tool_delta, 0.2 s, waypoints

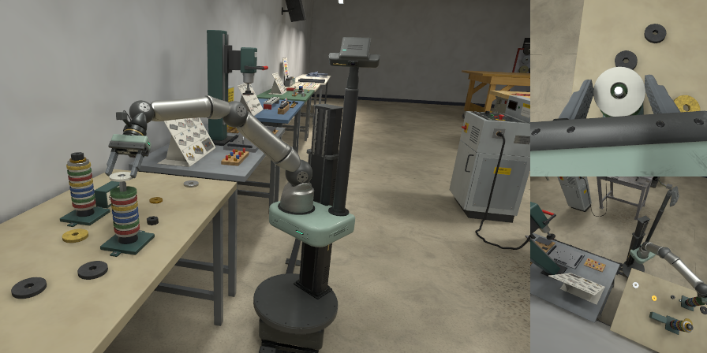R -415 362 1035, -9 68 -72, -99 0 13, 66. Base. Camera 601, 1 33 94, 100 -3 0

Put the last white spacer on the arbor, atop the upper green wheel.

R474500525500500500490 B500500500
